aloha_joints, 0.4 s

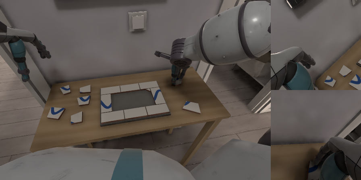R joints -26 127 28 112 50 -53 107, 734 -404 29, 1 0 -100, 85 -53 0, 44, tips 22 25 153, 30 88 154, 6 91 154. L joints 90 55 -43 141 56 -105 66, 572 185 225, 0 0 -100, -100 0 0, 119, tips 21 14 152, 30 -130 154, 6 -130 154. Torso joints 380. Camera 153 -208 525, 70 4 -71, 4 -100 -1
[1.564, 0.954, -0.749, 2.455, 0.984, -1.832, 1.147, 1.00, 0.021, 0.014, 0.152, 0.030, -0.130, 0.154, 0.006, -0.130, 0.154, -0.445, 2.214, 0.487, 1.952, 0.879, -0.927, 1.875, 0.37, 0.022, 0.025, 0.153, 0.030, 0.088, 0.154, 0.006, 0.091, 0.154, 0.380]

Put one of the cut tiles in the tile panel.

[1.563, 0.954, -0.749, 2.455, 0.984, -1.832, 1.147, 1.00, 0.021, 0.014, 0.152, 0.030, -0.130, 0.154, 0.006, -0.130, 0.154, -0.435, 2.212, 0.486, 1.956, 0.887, -0.931, 1.868, 0.25, 0.023, 0.035, 0.151, 0.030, 0.082, 0.153, 0.006, 0.087, 0.153, 0.380]
